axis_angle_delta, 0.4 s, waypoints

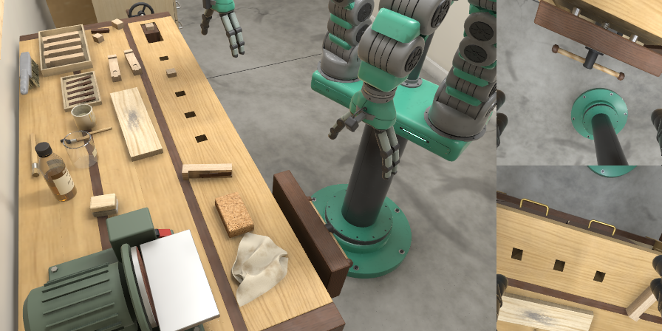R 537 -330 1122, 0 0 -100, 8 100 0, 126, tips 0 -75 146, 12 74 147, -12 74 147. L 605 175 1086, 0 0 -100, -8 -100 0, 126, tips 0 75 145, 12 -74 147, -12 -74 147. Camera 1205 427 1670, -50 -48 -72, -70 71 0

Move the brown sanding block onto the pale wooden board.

right position: 0.7 0.8 -0.4; rotation: 0.16 -0.18 0.97 2.1; gripper: 11.3; thumb: 0.0 1.2 0.0; index: 0.0 -1.1 0.0; middle: 0.0 -1.1 0.0
